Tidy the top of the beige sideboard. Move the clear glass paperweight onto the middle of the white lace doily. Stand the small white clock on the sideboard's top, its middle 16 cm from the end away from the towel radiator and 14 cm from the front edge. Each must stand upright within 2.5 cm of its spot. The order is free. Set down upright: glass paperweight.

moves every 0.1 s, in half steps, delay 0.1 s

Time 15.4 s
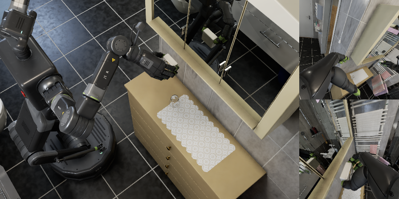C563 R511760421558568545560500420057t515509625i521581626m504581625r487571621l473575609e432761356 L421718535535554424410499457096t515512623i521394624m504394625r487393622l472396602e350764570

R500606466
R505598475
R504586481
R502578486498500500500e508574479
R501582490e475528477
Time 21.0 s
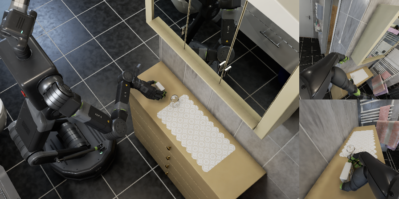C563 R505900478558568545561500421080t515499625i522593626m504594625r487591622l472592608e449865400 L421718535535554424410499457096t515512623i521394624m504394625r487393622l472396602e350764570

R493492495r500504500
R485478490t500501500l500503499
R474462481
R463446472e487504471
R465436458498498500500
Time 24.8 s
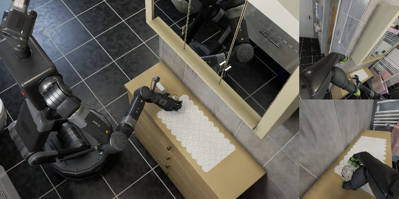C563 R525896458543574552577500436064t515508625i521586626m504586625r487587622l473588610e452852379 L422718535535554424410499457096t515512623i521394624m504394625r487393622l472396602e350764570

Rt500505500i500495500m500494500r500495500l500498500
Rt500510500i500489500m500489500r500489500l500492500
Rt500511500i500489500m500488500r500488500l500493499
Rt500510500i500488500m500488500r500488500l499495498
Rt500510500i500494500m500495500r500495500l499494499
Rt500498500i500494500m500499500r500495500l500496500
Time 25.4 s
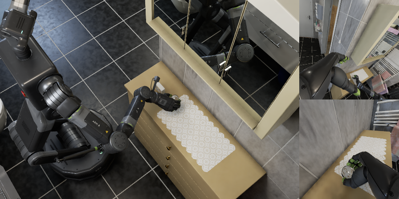C563 R525896458543574552577500436039t515519625i521572626m504572626r487571622l472577609e452852379 L421718535535554424410499457096t515512623i521394624m504394625r487393622l472396602e350764570

R498498500t500511497i500494498m500497498r500495500l500492500
Rt501525493i500487496m500493497
Rt502530491i499487496m500492498
Ri499485496
Rt502529492i499482496m501489498r500498500l500498500
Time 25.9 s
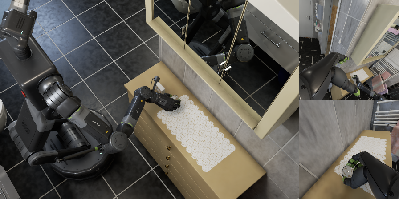C563 R525896458543574552577500436036t515522624i521572625m504572626r487566622l472568609e452852379 L421718535535554424410499457096t515512623i521394624m504394625r487393622l472396602e350764570

Rm501488497
Rt503527492
Rt502525493i499484496m501490497
R498490500t502523494i499485496
R498474500500502500500t502521494i499486496m501491497
R503452494500508500500t502520495i500487497
R512434481500512500500
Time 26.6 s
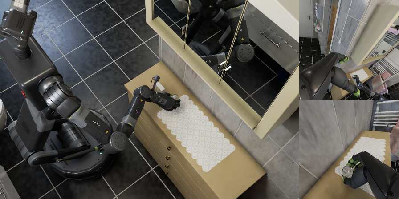C563 R525892458543575551576500435036t515521624i521571625m504572625r487565622l472568609e453851379 L422718535535554424410499457096t515512623i521394624m504394625r487393622l472396602e350764570

R527438457500516498500m500492498
R543460431500516498500e507464471
R553482414500518500500e502462466
R558490407500516500500e500464466
R558496407500516500500e499470470
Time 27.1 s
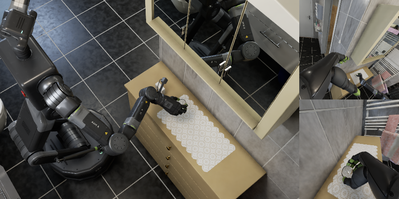C563 R537883441550574544566500425036t515521624i522571626m504572626r487565622l472568609e454843372 L422718535535554424410499457096t515512623i521394624m504394625r487393622l472396602e350764570

R556496407500516500500
R555498412500516500500
R551504418500516498500
R539520435500512498500
R522538459
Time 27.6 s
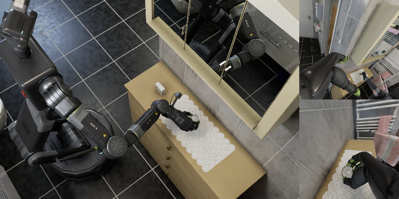C563 R551887418556574537555500417036t515521624i522571626m504572626r487565622l472568609e454839368 L422718535535554424410499457096t515512623i521394624m504394625r487393622l472396602e350764570

R508546483500504500500
R502540496
R498530502
R496522500e501504506
R496512500e500500502
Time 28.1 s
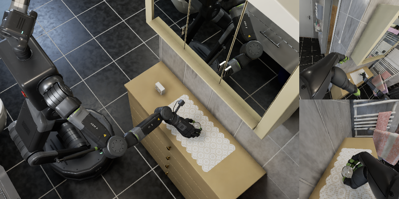C563 R552896417556574537554500416036t515521624i522571626m504572626r487565622l472568609e453843371 L422718535535554424410499457096t515512623i521394624m504394625r487393622l472396602e350764570

hold
hold
hold
Rt501516497i499490498m501494498
Rt500506499i499497499m500498499
Rt500499500i500501500m500501500r500501500l500501500
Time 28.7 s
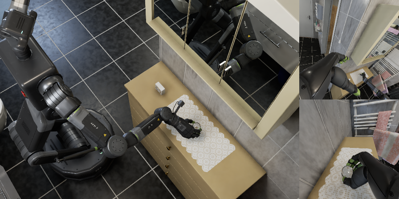C563 R552896417556574537554500416037t516520624i522571626m504572625r487565622l472568609e453843371 L422718535535554424410499457096t515512623i521394624m504394625r487393622l472396602e350764570

Rt500499500i500501500m500501500r500502500l500502500
Rt500498500i500501500m500502500r500503500l500503500
Rt500498500i500502500m500502500r500503500l500503500
Rt499495500i500506500m500505500r500507500l500507500
Rt499490500i500510500m500510500r500512500l501513500
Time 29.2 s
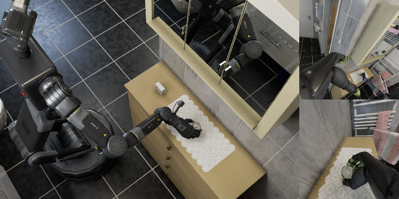C563 R552896417556574536554500416048t516515624i522577626m504577626r487571622l472574609e453843371 L422718535535554424410499457096t515512623i521394624m504394625r487393622l472396602e350764570

Rt499493500i499508500m500508500r500512500
Rr500510500
Rl500504500
Rt500501500
Rt500501500
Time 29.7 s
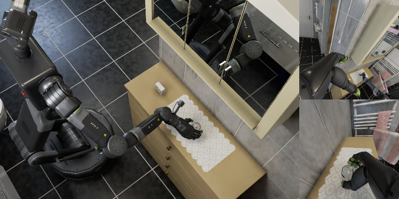C563 R552896417556574536554500416059t515510624i521583626m504583626r487584622l473586609e453843371 L422718535535554424410499457096t515512623i521394624m504394625r487393622l472396602e350764570

R490486497
R481474490
R470458481
R459446474
R450434469
R446428468
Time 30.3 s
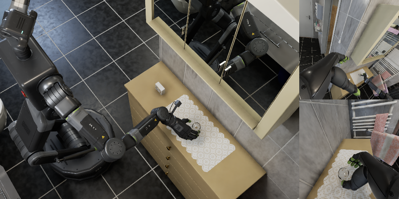C563 R546888413557574536554500416059t515510624i521583626m504583626r487584622l473586609e450833361 L422718535535554424410499457096t515512623i521394624m504394625r487393622l472396602e350764570

R448428467
R453436471
R461450478
R472464485
R485480492
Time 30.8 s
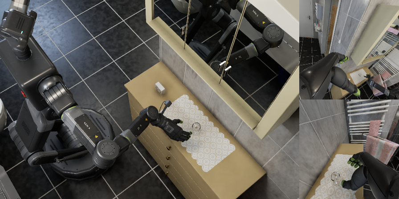C563 R534872405557574536554500416059t515510624i521583626m504583626r487584622l473586609e448807352 L421718535535554424410499457096t515512623i521394624m504394625r487393622l472396602e350764570

R494490499
hold
hold
hold
hold
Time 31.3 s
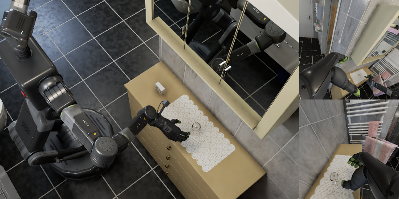C563 R533871405556574536554500416059t515510624i521583626m504583626r487584622l473586609e448805352 L421718535535554424410499457096t515512623i521394624m504394625r487393622l472396602e350764570

hold
hold
R498498502
hold
hold
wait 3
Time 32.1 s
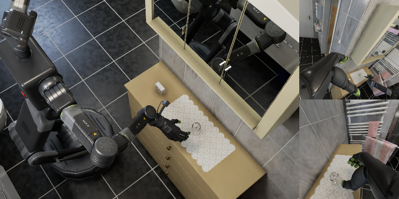C563 R533871405556574536554500416059t515510624i521583626m504583626r487584622l473586609e448805352 L421718535535554424410499457096t515512623i521394624m504394625r487393622l472396602e350764570

hold
hold
hold
hold
hold
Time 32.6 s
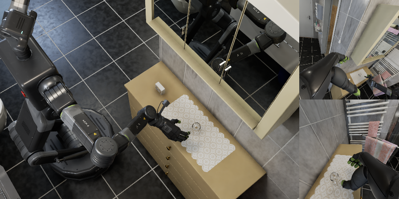C563 R533871405556574536554500416059t515510624i521583626m504583626r487584622l473586609e448805352 L421718535535554424410499457096t515512623i521394624m504394625r487393622l472396602e350764570

done
